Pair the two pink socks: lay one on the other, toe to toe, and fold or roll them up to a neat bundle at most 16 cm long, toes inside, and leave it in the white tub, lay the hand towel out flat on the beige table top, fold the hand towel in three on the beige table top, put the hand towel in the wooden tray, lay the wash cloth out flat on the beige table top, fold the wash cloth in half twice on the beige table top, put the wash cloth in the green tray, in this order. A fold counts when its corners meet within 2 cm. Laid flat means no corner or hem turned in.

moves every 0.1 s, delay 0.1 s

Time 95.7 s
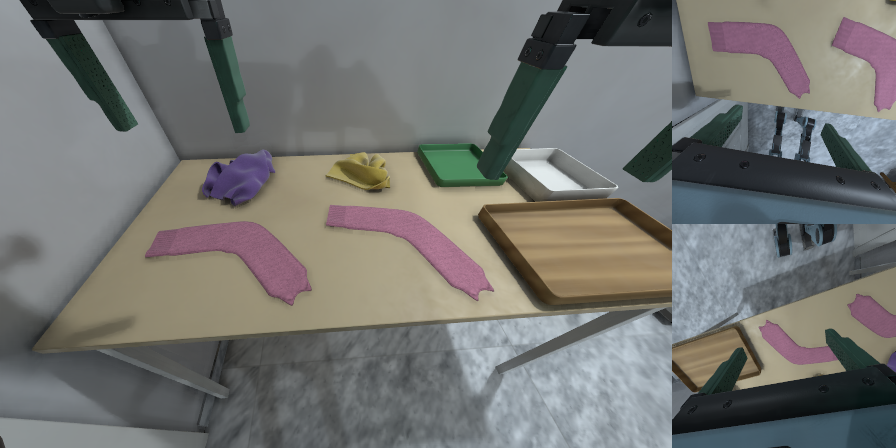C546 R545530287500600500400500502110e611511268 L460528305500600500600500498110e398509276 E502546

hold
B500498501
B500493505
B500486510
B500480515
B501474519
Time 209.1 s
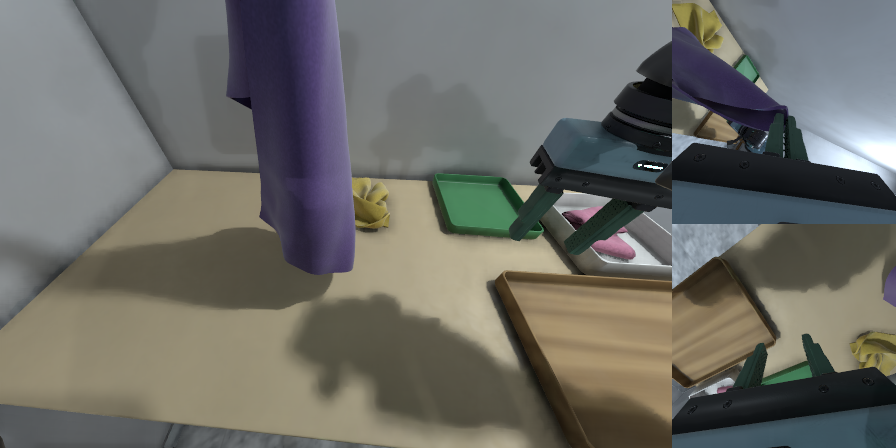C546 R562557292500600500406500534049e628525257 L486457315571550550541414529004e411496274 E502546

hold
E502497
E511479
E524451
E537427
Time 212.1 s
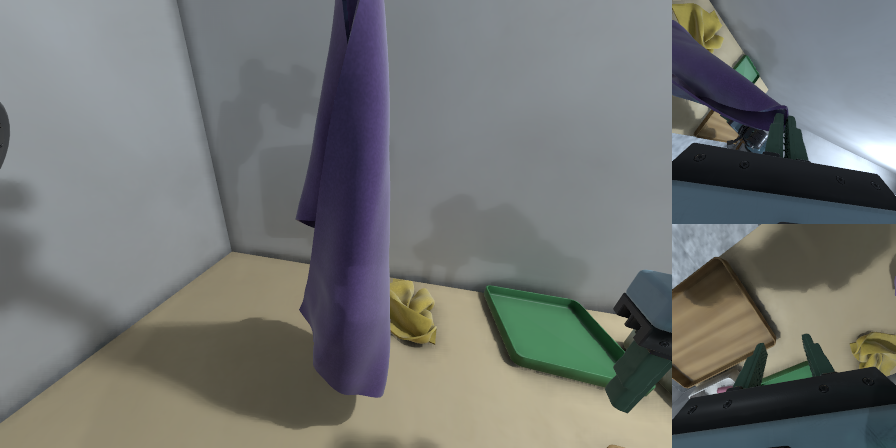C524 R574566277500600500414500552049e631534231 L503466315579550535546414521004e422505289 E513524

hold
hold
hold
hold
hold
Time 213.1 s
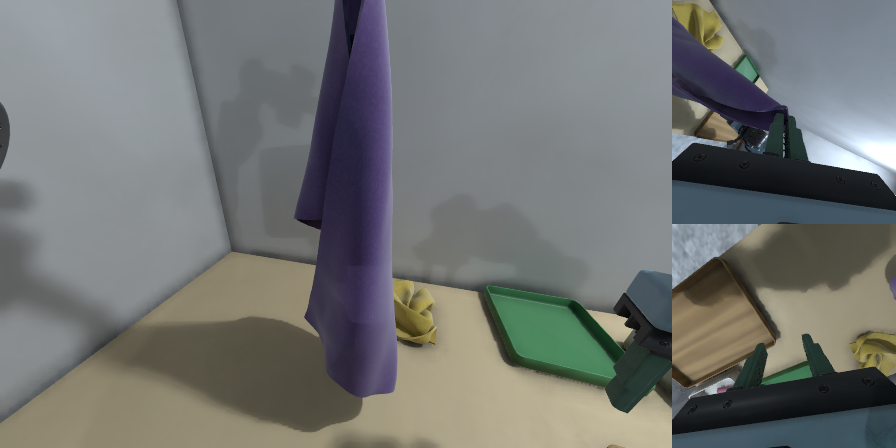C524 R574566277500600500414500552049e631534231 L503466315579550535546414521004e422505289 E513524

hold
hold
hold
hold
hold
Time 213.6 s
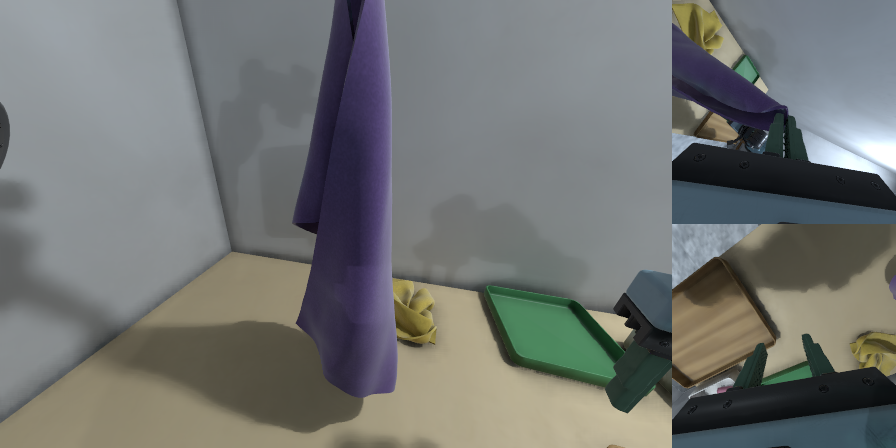C524 R574566277500600500414500552049e631534231 L503466315579550535546414521004e422505289 E513524

hold
hold
hold
hold
hold
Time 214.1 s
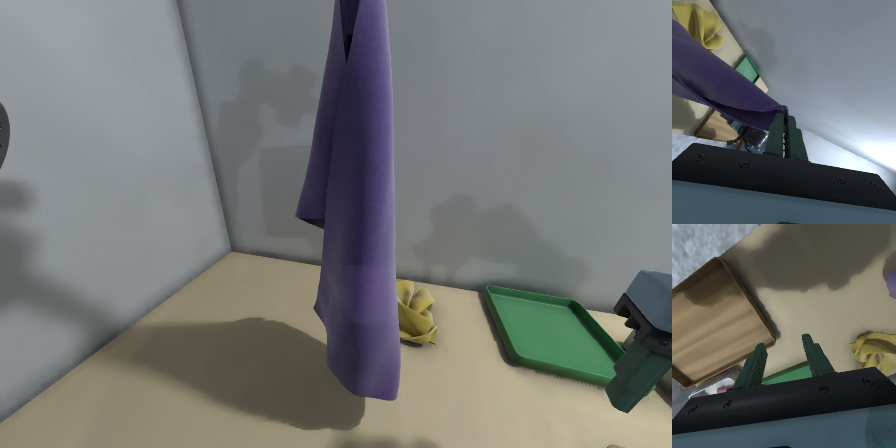C524 R574566277500600500414500552049e631534231 L503466315579550535546414521004e422505289 E513524

hold
hold
hold
hold
hold
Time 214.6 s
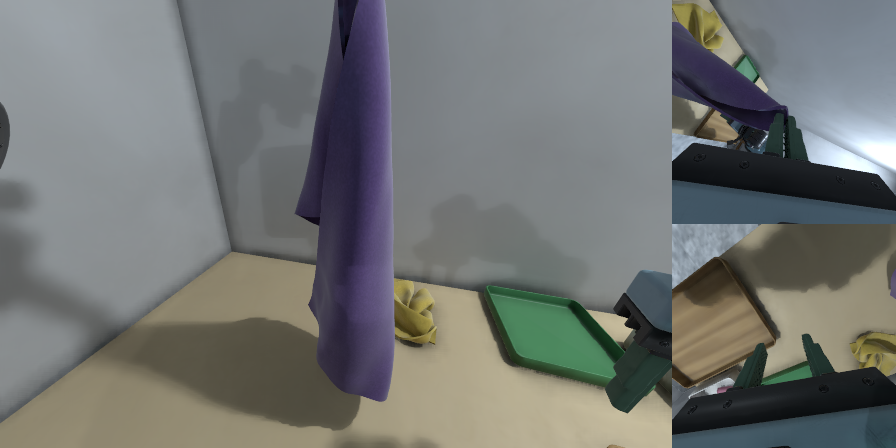C524 R574566277500600500414500552049e631534231 L503466315579550535546414521004e422505289 E513524

hold
hold
hold
hold
hold
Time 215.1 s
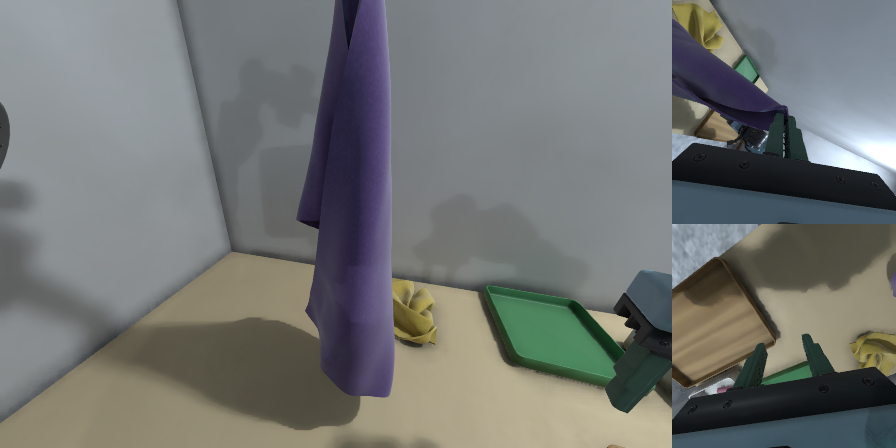C524 R574566277500600500414500552049e631534231 L503466315579550535546414521004e422505289 E513524

hold
hold
hold
hold
hold
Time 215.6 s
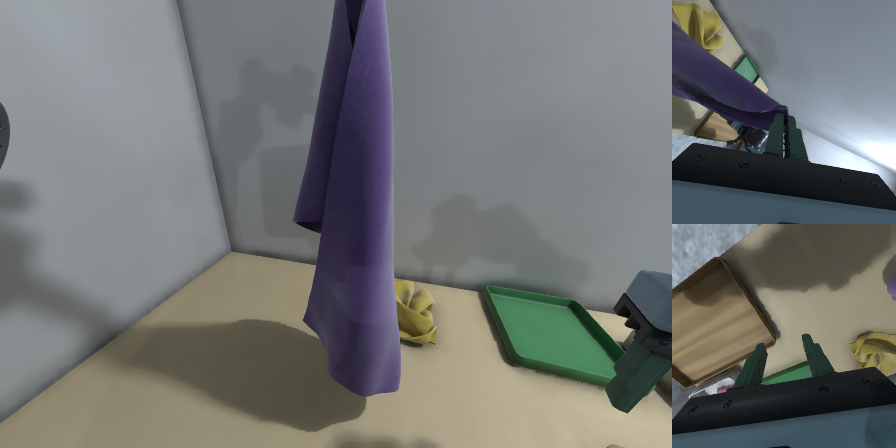C524 R574566277500600500414500552049e631534231 L503466315579550535546414521004e422505289 E513524

hold
hold
hold
hold
hold
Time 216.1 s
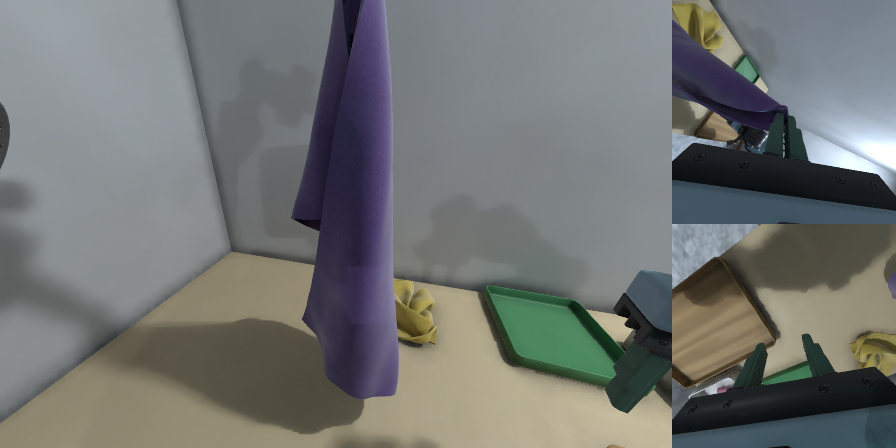C524 R574566277500600500414500552049e631534231 L503466315579550535546414521004e422505289 E513524

hold
hold
hold
hold
hold
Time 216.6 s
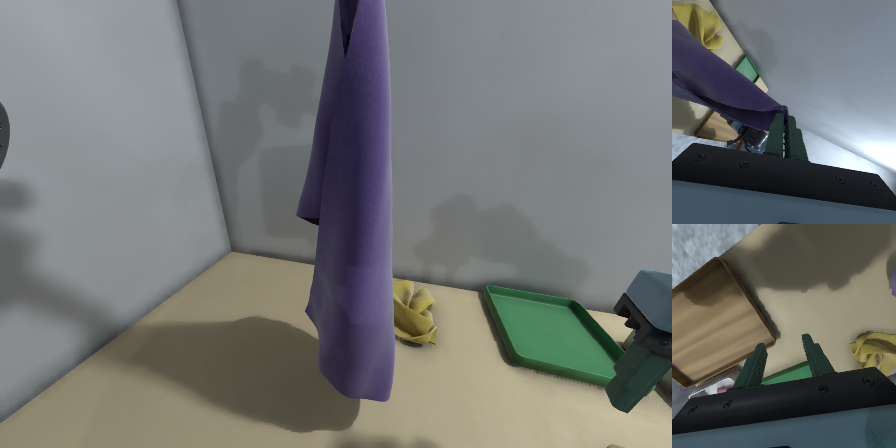C524 R574566277500600500414500552049e631534231 L503466315579550535546414521004e422505289 E513524

hold
hold
hold
hold
hold
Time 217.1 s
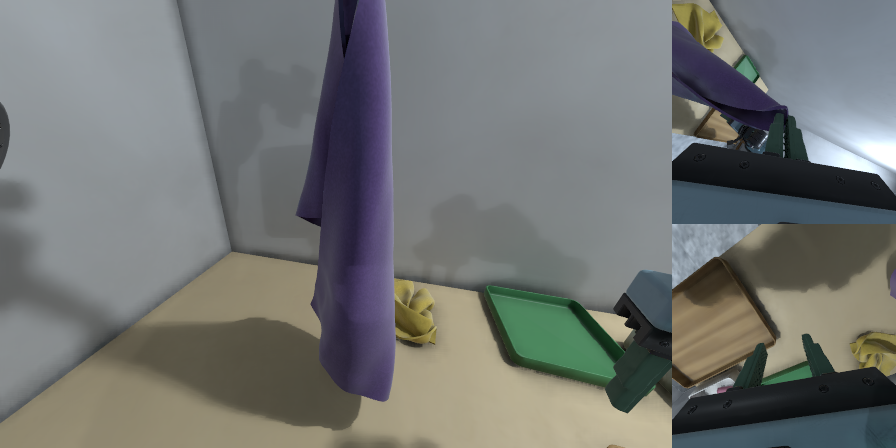C524 R574566277500600500414500552049e631534231 L503466315579550535546414521004e422505289 E513524

hold
hold
hold
hold
hold
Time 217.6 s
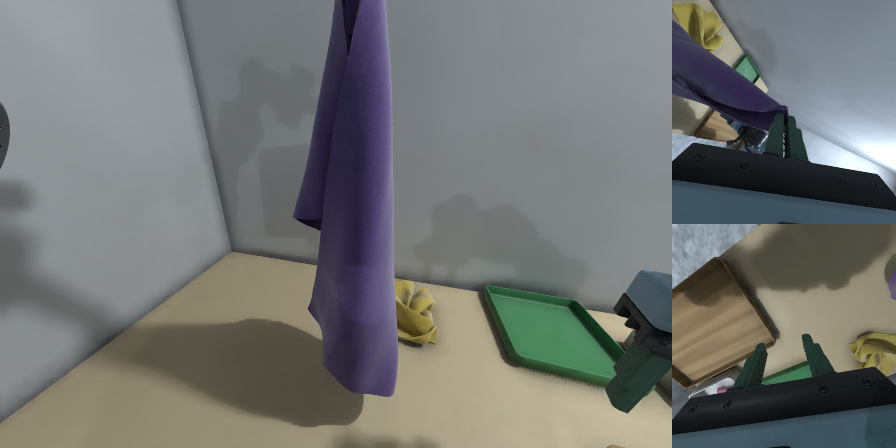C524 R574566277500600500414500552049e631534231 L503466315579550535546414521004e422505289 E513524

hold
hold
hold
hold
hold
